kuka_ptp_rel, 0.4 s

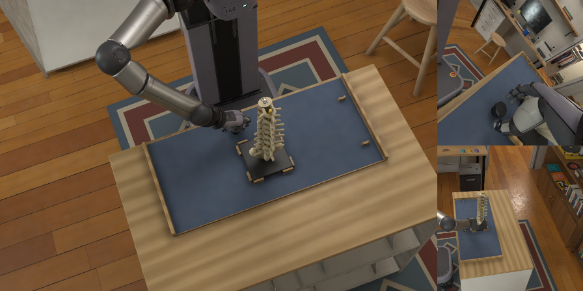R joints 106 55 34 116 -50 -22 -73, 359 -109 833, 0 0 -100, 0 100 0, 44, tips 13 12 105, 20 69 105, 5 69 105, -9 34 55. Torso joints 806. Base. Camera 1182 -318 2475, -43 8 -90, 33 94 -7

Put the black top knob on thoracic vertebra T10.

PTP_REL {A1 -2.46, A2 -0.40, A3 0.70, A4 -1.28, A5 0.36, A6 0.83, A7 -1.45}
GRIP(43.6)
SET_thumb({thumb_x -0.2, thumb_y -1.4, thumb_z 0.0})
SET_index({index_x 0.0, index_y -0.9, index_z 0.0})
SET_middle({middle_x 0.0, middle_y -1.1, middle_z 0.0})
